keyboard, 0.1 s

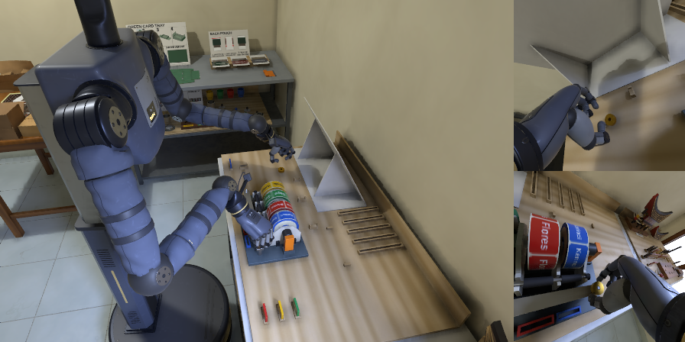R 5 811 669, 0 100 0, 89 0 -46, 17, tips 17 24 124, 15 68 125, 6 45 70, -10 41 62, -21 40 56. L 99 823 1107, 0 100 0, -92 0 -39, 16, tips 17 -25 106, 17 -68 107, 6 -44 74, -10 -41 66, -21 -39 59. Base. Camera 891, 0 62 79, 100 1 0

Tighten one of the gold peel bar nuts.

R> x3 thumb -6 3 0 index 7 -3 0
